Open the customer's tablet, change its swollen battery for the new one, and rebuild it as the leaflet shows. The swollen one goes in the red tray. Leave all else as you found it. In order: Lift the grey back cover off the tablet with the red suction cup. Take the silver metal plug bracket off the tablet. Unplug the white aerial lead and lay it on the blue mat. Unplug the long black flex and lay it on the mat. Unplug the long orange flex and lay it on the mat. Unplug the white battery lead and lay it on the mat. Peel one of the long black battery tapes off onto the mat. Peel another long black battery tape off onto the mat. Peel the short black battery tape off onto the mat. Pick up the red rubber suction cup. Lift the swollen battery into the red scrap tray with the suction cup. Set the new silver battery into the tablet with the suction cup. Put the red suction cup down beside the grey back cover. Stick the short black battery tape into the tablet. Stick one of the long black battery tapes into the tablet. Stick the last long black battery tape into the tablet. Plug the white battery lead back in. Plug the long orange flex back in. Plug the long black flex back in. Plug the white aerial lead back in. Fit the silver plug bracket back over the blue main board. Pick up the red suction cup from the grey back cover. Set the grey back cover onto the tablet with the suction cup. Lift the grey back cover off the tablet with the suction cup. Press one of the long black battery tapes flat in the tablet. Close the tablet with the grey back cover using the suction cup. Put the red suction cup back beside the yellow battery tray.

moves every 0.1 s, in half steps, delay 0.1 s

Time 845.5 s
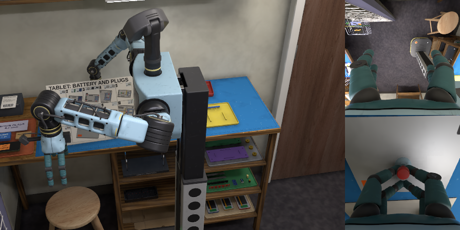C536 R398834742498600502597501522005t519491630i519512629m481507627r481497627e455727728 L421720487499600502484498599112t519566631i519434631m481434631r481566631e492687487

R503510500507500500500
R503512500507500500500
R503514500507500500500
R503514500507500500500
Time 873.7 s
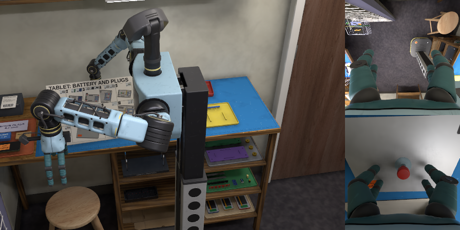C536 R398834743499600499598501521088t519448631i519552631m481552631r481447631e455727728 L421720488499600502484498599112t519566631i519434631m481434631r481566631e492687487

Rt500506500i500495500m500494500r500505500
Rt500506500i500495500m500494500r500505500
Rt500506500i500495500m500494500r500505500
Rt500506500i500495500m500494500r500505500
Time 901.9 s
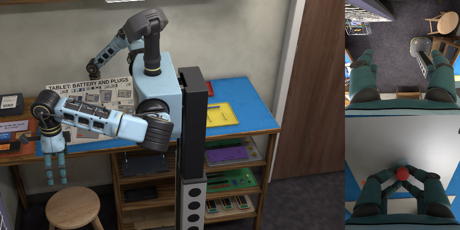C536 R398832743499600499598501521005t518490630i519511630m481504630r481494630e454725728 L421720488500600502484498599112t519566631i519434631m481434631r481566631e492687487

R503490500i498466477
R503490500i498466477
Ri498466477
Ri498466477
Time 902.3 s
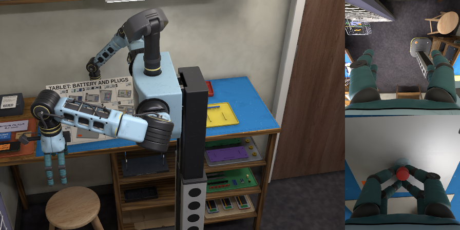C536 R398831743499600499598501521005t518490630i519511630m481504630r481494630e454724728 L421720488499600502484498599112t519566631i519434631m481434631r481566631e492687487

Ri498466477
R503496500i498466477
Ri498466477
Ri498466477
Ri498466477
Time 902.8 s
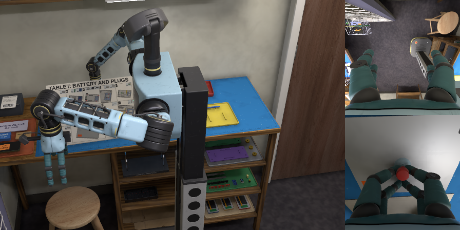C536 R398831743499600499598501521005t518490630i519511630m481504630r481494630e454723728 L421720488499600502484498599112t519566631i519434631m481434631r481566631e492687487

R501498498i498466477
Ri498466477
Ri498466477
Ri498466477
Ri498466477
R506498499i498466477
R520496503i498466477
R538494506i498467477
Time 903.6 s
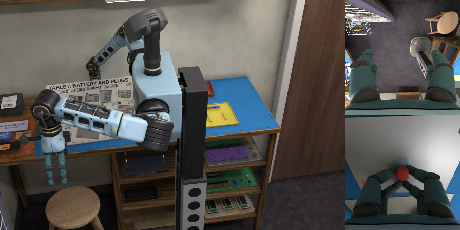C536 R399831743499600499598501521005t518490630i519511630m481504630r481494630e454722728 L421720488500600502484498599112t519566631i519434631m481434631r481566631e492687487

R558492510500498503500i498467477
R570492514i498467477
R579492515i498467477
R583494516i498467477
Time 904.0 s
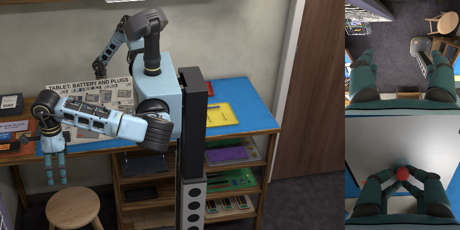C536 R410830745498600499598503522005t518490630i519511630m481504630r481494630e454714727 L421720488499600502484498599112t519566631i519434631m481434631r481566631e492687487

R585496517i498467477
R586498516i498467477
R586500516i498467477
R587500519t501523487i498467477
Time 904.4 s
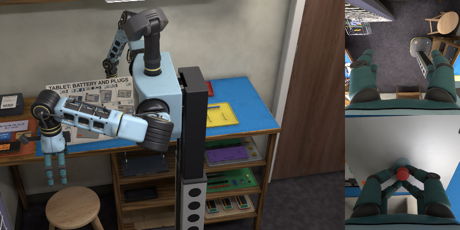C536 R424830748497600499598503522005t519490630i519511630m481504630r481494630e456708727 L421720488500600502484498599112t519566631i519434631m481434631r481566631e492687487

R587500519i498467478
R587498519i498467478
R585500517500500497500i498467477
R585500517t499523487i498467477
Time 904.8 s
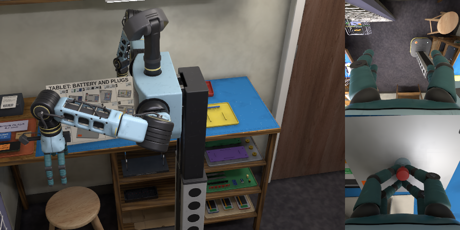C536 R436830750498600499598502522005t520490630i519511630m481504630r481494630e460706727 L421720488500600502484498599112t519566631i519434631m481434631r481566631e492687487

R585500517i498467478
R585500517i498467478
R585500517i498467478
R583502516i498467478
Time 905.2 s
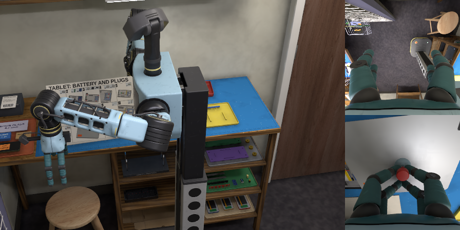C536 R451830754498600499598502522004t519490630i519511630m481504630r481494630e466706727 L421720488500600502484498599112t519566631i519434631m481434631r481566631e492687487

R579504515i498467478
R575508515i498467478
R563510513i498467478
R551510509i498467478
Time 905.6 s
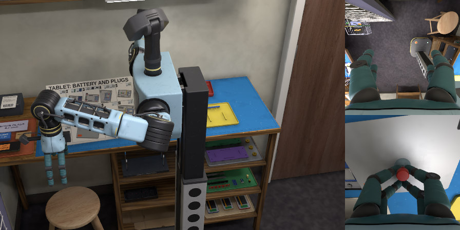C536 R463832756498600499598502522004t519490630i519511630m481504630r481494630e473707728 L421720488499600502484498599112t519566631i519434631m481434631r481566631e492687487

R532508504i498467478
Ri498467478
Ri498467478
Ri498467478
